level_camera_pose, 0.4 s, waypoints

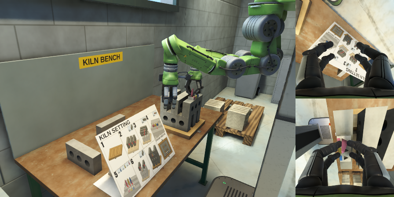R 304 413 1212, 2 100 -4, -80 4 60, 10, tips 17 -13 146, 18 13 146, -18 20 146, -18 -20 147. L 103 337 843, 0 100 0, 3 0 -100, 57, tips 19 36 146, 18 -37 147, -18 -36 147, -18 36 147. Base. Camera 681, 1 35 94, 100 -3 0
R576603553502600496420504560010t500500500i500500500m500500500r500500500 L526584461500600500503500400057t500500500i500500500m500500500r500500500 B500500500

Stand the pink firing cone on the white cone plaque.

R576603553502600495420505560011t500499500i500501500r500499500 Lr500498499
